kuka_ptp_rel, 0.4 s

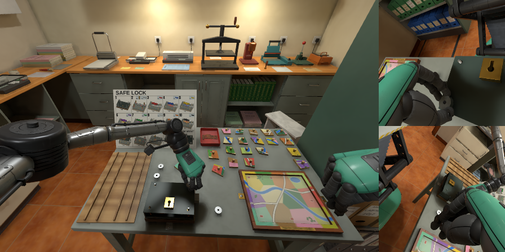R joints 7 55 18 129 105 -105 -48, 296 -260 1082, 0 0 -100, -2 100 0, 0, tips 15 59 118, 24 48 125, 5 40 120, -10 42 60, -21 41 54. L joints 81 26 -101 70 124 -72 -99, 447 49 878, 1 -1 -100, 68 74 0, 17, tips 17 -30 124, 24 -61 126, 6 -63 125, -10 -43 56, -22 -42 51. Torso joints 324. Base. Head 6 34. Camera 111 10 1395, 80 9 -60, 11 -99 -1

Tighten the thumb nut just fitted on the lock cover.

R: PTP_REL {A1 -0.35, A2 -0.16, A3 0.08, A4 0.05, A5 -0.24, A6 0.03, A7 -0.19}
L: PTP_REL {A1 0.41, A2 -11.72, A3 -1.99, A4 -13.11, A5 -3.57, A6 -17.22, A7 -25.41}
L: GRIP(1.9)
L: SET_thumb({thumb_x -1.6, thumb_y -0.1, thumb_z 0.3})
SET_torso({t1 1.5})
